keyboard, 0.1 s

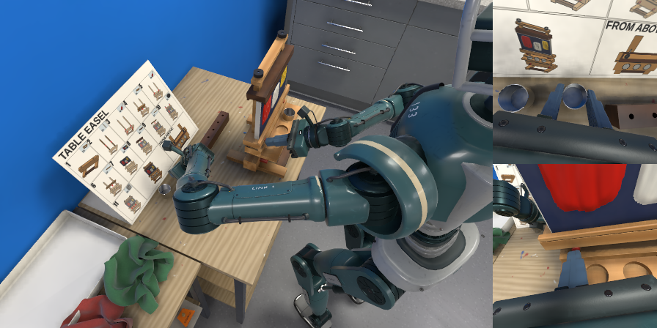R 84 774 623, -86 47 22, 25 0 97, 0. L -211 893 599, -46 82 34, 59 0 81, 37. Base. Camera 921, 1 82 57, 100 -1 0

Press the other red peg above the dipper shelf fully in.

L> d1 r2 s1 x4
